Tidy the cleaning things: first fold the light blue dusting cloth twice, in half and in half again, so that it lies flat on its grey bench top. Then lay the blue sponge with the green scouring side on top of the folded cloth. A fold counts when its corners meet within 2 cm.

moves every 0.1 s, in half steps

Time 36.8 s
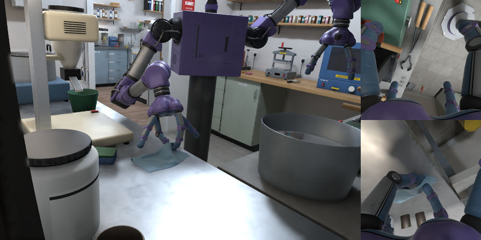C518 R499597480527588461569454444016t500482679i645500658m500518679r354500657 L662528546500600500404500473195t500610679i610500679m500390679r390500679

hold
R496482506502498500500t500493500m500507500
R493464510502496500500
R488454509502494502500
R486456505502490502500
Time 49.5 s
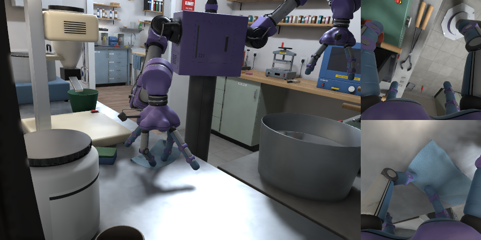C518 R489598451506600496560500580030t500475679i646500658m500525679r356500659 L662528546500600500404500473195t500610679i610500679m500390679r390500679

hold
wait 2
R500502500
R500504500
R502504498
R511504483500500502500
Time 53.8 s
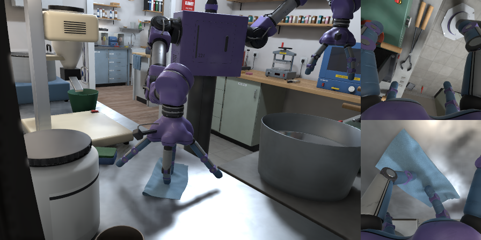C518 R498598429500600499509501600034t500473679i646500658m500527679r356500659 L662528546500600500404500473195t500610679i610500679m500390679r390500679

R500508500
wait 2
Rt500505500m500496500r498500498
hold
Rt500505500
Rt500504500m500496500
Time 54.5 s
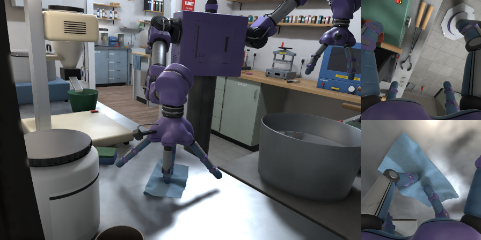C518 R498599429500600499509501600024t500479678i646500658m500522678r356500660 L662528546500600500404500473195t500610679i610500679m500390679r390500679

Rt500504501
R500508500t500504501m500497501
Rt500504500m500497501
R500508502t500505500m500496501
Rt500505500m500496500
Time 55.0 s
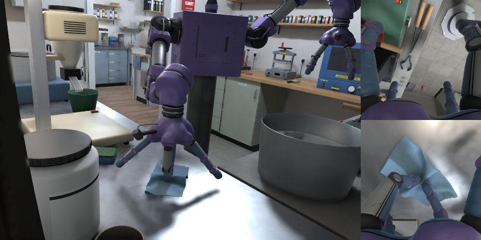C518 R498599428500600499509501600011t500486679i646500658m500517678r356500660 L662528546500600500404500473195t500610679i610500679m500390679r390500679

R500506502t500504500m500496500
Rt500504500m500496500
Rt500505500m500496500
Rt500501500m500499500
Rt500505497i499500501m500492496r499500499
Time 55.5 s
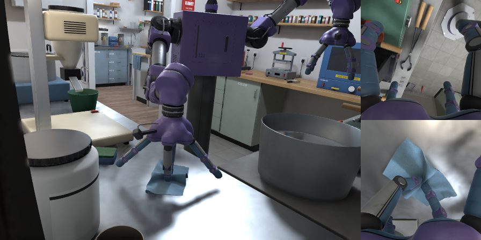C518 R498598428500600499509501600005t500490680i646500658m500515680r356500660 L662528546500600500404500473195t500610679i610500679m500390679r390500679

Rt500509495i495500504m500486493r503500502
Rt500511494i492500507m500484491r507500505
Ri492500506r508500506
Ri492500506r505500504
Ri492500506r502500501
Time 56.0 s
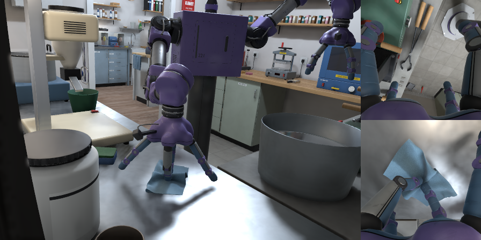C518 R498599429500600499509501600000t500492678i636500666m500512678r370500670 L662528546500600500404500473195t500610679i610500679m500390679r390500679

Ri492500505r501500500
Ri492500505
R500498498i492500505r505500503
R498484492494498496500i492500505r507500504
R497470482488494495500i493500504r507500504
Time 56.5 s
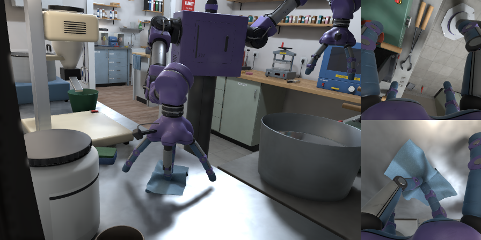C518 R498597428501600498508502600000t500492678i625500673m500512678r374500672 L662529546500600500404500473195t500610679i610500679m500390679r390500679

R495462476484492493500i496500502
R492460470479492491500r504500502
R492462468477492491500i498500501
R494464468477490491500r503500501
R494470464475488491500i498500501r503500501
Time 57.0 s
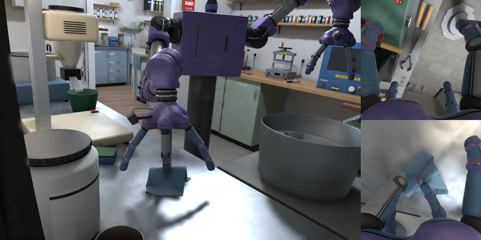C518 R497587419509598480501520598000t500492678i620500676m500512678r381500676 L662528546500600500404500473195t500610679i610500679m500390679r390500679

R492476462473490491500r503500501
R490480463471490492500r503500501
R492484462471490492500i499500500
R495492476482492493500
R498498492i499500500
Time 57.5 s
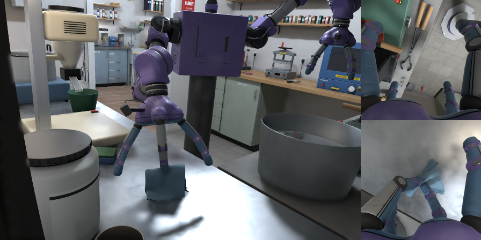C518 R495582410518590461494541591000t500492678i618500676m500512678r384500677 L662528546500600500404500473195t500610679i610500679m500390679r390500679

R500500500498500500500i498500501
hold
hold
hold
hold
R499500512500514492500
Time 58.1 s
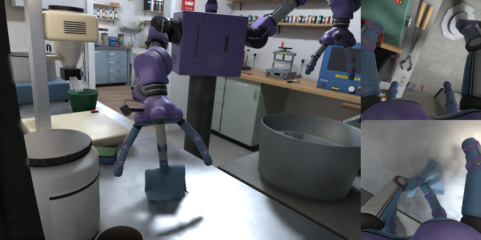C518 R495582410518590460494541591000t500492678i616500677m500512678r385500677 L662528546500600500404500473195t500610679i610500679m500390679r390500679

R497502526501528486500
R496504536501532484500
R498504540501530484500
R503504548497522488500
R507502556492512494500
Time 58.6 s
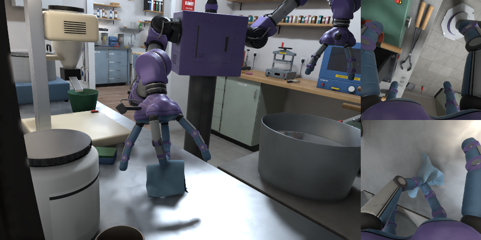C518 R495583419519587455522541588000t500492678i616500677m500512678r385500677 L662528546500600500404500473195t500610679i610500679m500390679r390500679

R513500557488504503500
R521500555485498511500
R529502552483492519500
R529500548483490521500
R518500529491494515500
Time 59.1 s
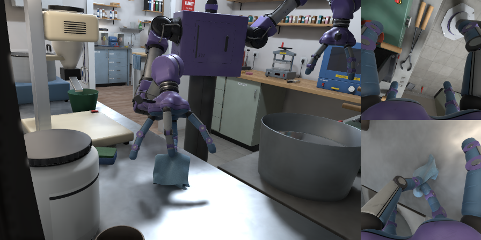C518 R501582433511581442515556582000t500492678i616500677m500512678r385500677 L662528546500600500404500473195t500610679i610500679m500390679r390500679

R505500510
hold
hold
hold
hold
hold
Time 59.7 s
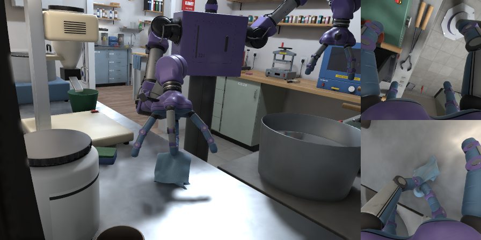C518 R501582435509581442513557581000t500492678i616500677m500512678r385500677 L662528546500600500404500473195t500610679i610500679m500390679r390500679

R507508518502496504500
R512516533506494506500
R514518541508494506500
R512518541508494506500
R510520541508494506500
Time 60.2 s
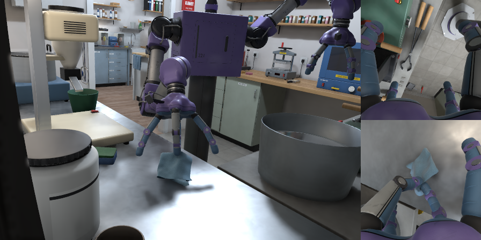C518 R504586444508584447506553585000t500492678i616500677m500512678r385500677 L662528546500600500404500473195t500610679i610500679m500390679r390500679

R510520541510494505500
R508520542510496505500
R508520540508496506500
R508522540508496506500
R506522540510496505500
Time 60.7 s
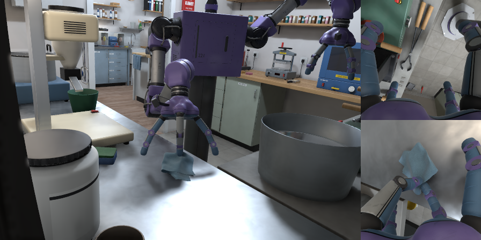C518 R506592455506588454500546589000t500492678i616500677m500512678r385500677 L662528546500600500404500473195t500610679i610500679m500390679r390500679

R506524542510496505500
R504522538508496506500
R503512524506498504500
hold
hold
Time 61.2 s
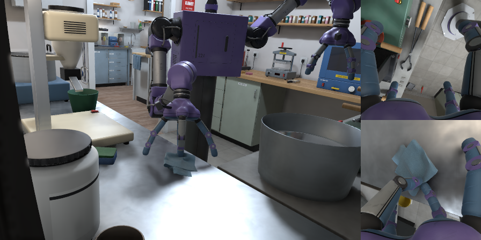C518 R507596462504591458497542591000t500492678i616500677m500512678r385500677 L662528546500600500404500473195t500610679i610500679m500390679r390500679

hold
hold
Rt500504497i508500496m500491495r492500496
Rt500496499i520500488m500500498r480500489
Rt500490500i521500488m500506500r480500489
Rt500489501i516500489m501508501r480500486
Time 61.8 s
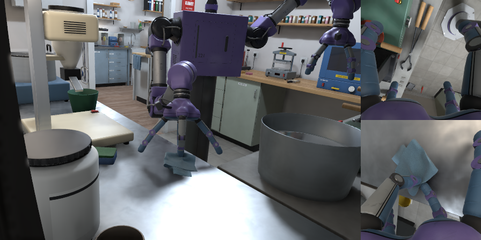C518 R507596462504591459497541591008t500486678i635500667m500514677r366500667 L662528546500600500404500473195t500610679i610500679m500390679r390500679

Ri514500489r486500489
Rt500497500
hold
Rt500501500
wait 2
R498482506502500500500t500492500m500508500
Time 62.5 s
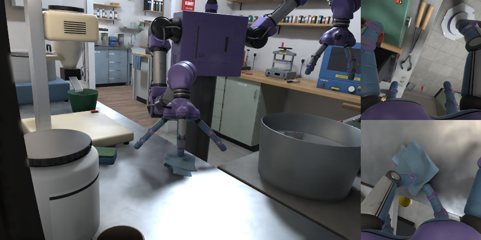C518 R507596462504591459497541591018t500481679i646500658m500519679r355500658 L662528546500600500404500473195t500610679i610500679m500390679r390500679

R499464510506502496500
R506450498509508489500
R511448479511518483500
R518466463515524483500
R521488453517528487500
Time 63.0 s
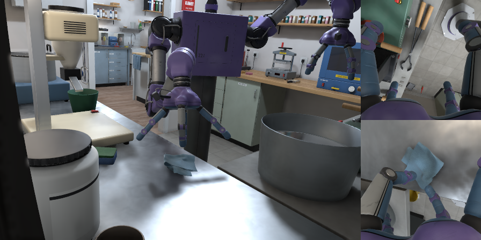C518 R509585459509593466512533594034t500473679i646500658m500527679r355500658 L662528546500600500404500473195t500610679i610500679m500390679r390500679

R525500445520530491500
R527504440520530495500
R529506438520530497500
R527506442520528497500
R516504463512518499500
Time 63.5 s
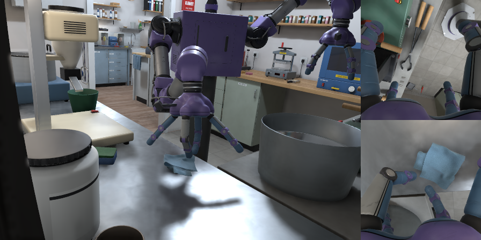C518 R516586444507598482539514591034t500473679i646500658m500527679r355500658 L662528546500600500404500473195t500610679i610500679m500390679r390500679

hold
hold
hold
R500516498510490499500
R502532498520480499500t500503499i499500501m500495498r501500501
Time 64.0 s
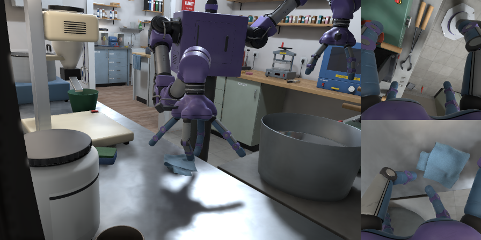C518 R517588443507599486539510592034t500473679i646500658m500527679r355500658 L662528546500600500404500473195t500610679i610500679m500390679r390500679

R500540496520484501500t500503500i501500500m500497500r499500500
R500540498516492503500t500503499i499500501m500496498r501500501
R500536498510496505500t500499501i500500499m500502501r500500499
R500530498506498506500t500502499i499500501m500496498r501500501
R500518500t500499500i502500498m500502501r497500497
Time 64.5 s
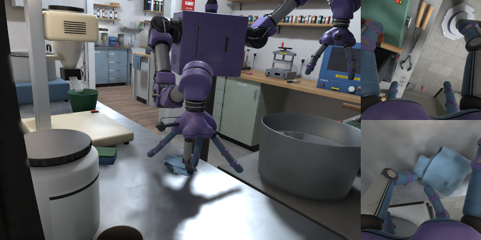C518 R516598442504600501531498595028t500476678i643500661m500524678r358500661 L662528546500600500404500473195t500610679i610500679m500390679r390500679

Rt500503499i502500498m500497499r497500497
Rt500505498i498500501m500493497r502500501
Rt500508497i494500505m500489495r506500505
Rt500506497i493500506r507500506
Rt500495503i509500492m500507504r491500492
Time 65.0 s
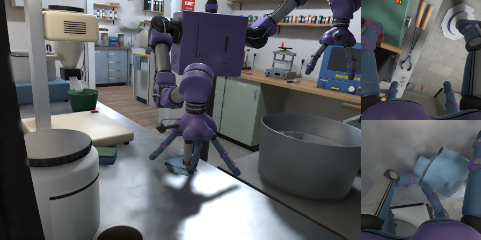C518 R517599443504600501531498595011t500483675i636500666m500514674r365500667 L662528546500600500404500473195t500610679i610500679m500390679r390500679

Ri510500492r490500492
Ri510500492r490500492
hold
hold
Rt500498500r499500499
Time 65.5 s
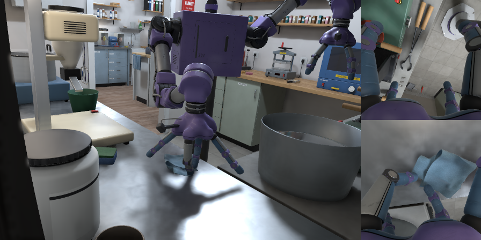C518 R517598443504600501531498595027t500476679i646500658m500523679r356500659 L662528546500600500404500473195t500610679i610500679m500390679r390500679

hold
Rm499502500
hold
R500502500t500499501m499502501
R500504500
R500506500m500501501
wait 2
R500506502500494500500t500504500m500496500
R504504504500482500500m500495500
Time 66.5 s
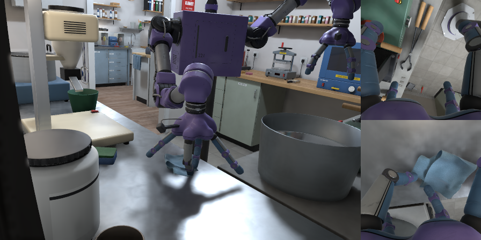C518 R517599442504600500529498596027t500477679i646500657m500524679r356500659 L662528546500600500404500473195t500610679i610500679m500390679r390500679

R506504506500472500500t500504500
R506504506500468500500t500504500m500495500
R506504506500468500500t500499500m500499500
R506504506500468500500t500503498i497500502m501494497r500500499
R506504506500468500500t500507497i493500506m501490495r504500503
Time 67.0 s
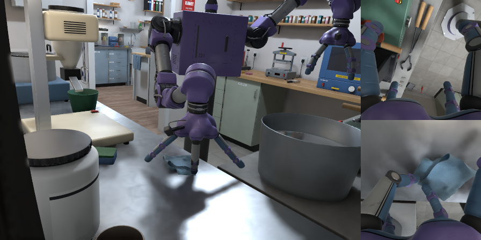C518 R518599444503600501502499600014t500482678i645500658m500516677r356500660 L662528546500600500404500473195t500610679i610500679m500390679r390500679

R506504506500468500500t500509496i492500506m500489494r508500506
R504502504500472500500i492500506r507500506
Ri492500506r505500503
Ri492500505m500498499r502500502
R500500500t500501500i492500505r503500502
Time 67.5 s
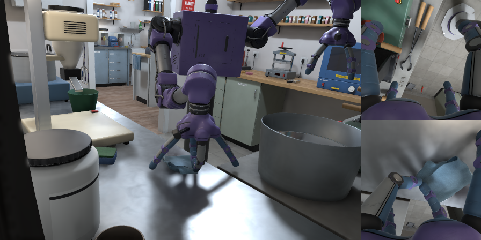C518 R519599445503600502484499599000t500490674i633500667m500507673r369500669 L662528546500600500404500473195t500610679i610500679m500390679r390500679

Ri492500505r507500504
R500498500i492500505r506500503
R500490500i492500505m500498499r504500502
R500486500i491500504r505500502
Ri492500504m500497499r506500503
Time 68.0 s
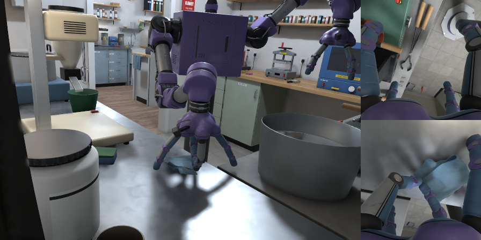C518 R519598445503600502484499599000t500490675i621500674m500507673r376500673 L662528546500600500404500473195t500610679i610500679m500390679r390500679

R500498500t500502499r506500503
Rt500494503i528500482m500509505r476500483
Rt500498502i526500484m500504503r477500485
Rt500495503i524500483m500508505r478500484
Rt500499501i508500493m500502501r492500493
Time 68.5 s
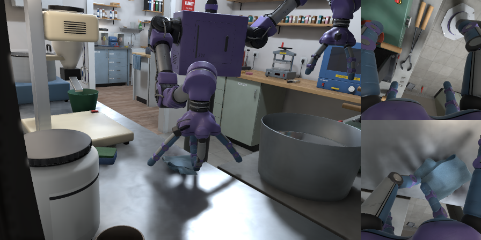C518 R519597445503600502484499599006t500487677i642500661m500512677r358500661 L662528546500600500404500473195t500610679i610500679m500390679r390500679

Rt500496501m500504501
Rt500493501m500507501r498500499
Rt500491501i501500499m500510502
Rm500509501
Rt500496500
